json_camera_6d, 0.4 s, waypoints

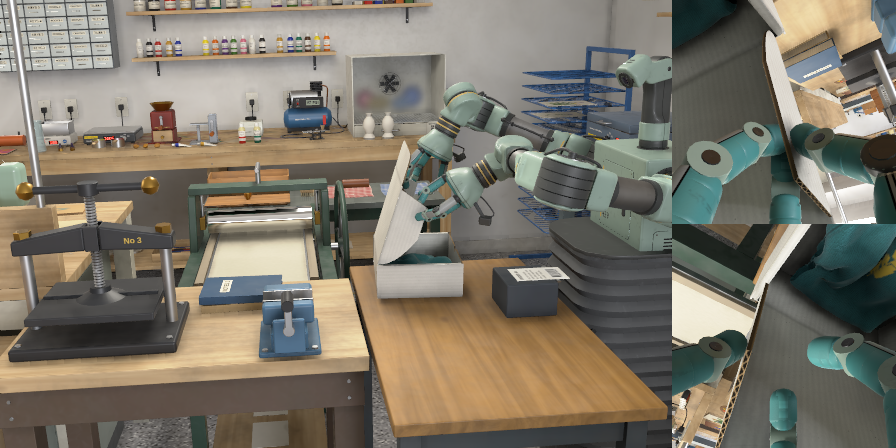R 194 -93 1817, -47 86 20, 5 26 -97, 39, tips 0 -34 147, 22 12 147, -21 12 147. L 188 -23 1636, -82 52 23, -3 37 -93, 0, tips 0 12 145, 5 0 146, -4 -1 146. Base. Camera 622, -3 -96 -27
{"right": {"position": [0.194, -0.093, 1.817], "rotation": [0.880, 0.447, 0.164, 0.050, 0.256, -0.965], "gripper": 0.039, "thumb": [0.000, -0.034, 0.147], "index": [0.022, 0.012, 0.147], "middle": [-0.021, 0.012, 0.147]}, "left": {"position": [0.188, -0.023, 1.636], "rotation": [0.573, 0.766, 0.292, -0.026, 0.372, -0.928], "gripper": 0.000, "thumb": [0.000, 0.012, 0.145], "index": [0.005, 0.000, 0.146], "middle": [-0.004, -0.001, 0.146]}, "base": [0.000, 0.000, 0.000]}

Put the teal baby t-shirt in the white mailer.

{"right": {"position": [0.211, -0.116, 1.811], "rotation": [0.881, 0.440, 0.174, 0.059, 0.263, -0.963], "gripper": 0.037, "thumb": [0.000, -0.030, 0.146], "index": [0.022, 0.013, 0.147], "middle": [-0.021, 0.012, 0.147]}, "left": {"position": [0.188, -0.024, 1.636], "rotation": [0.567, 0.770, 0.294, -0.026, 0.374, -0.927], "gripper": 0.030, "thumb": [0.000, -0.010, 0.131], "index": [-0.026, 0.015, 0.119], "middle": [0.026, 0.015, 0.118]}, "base": [0.000, 0.000, 0.000]}
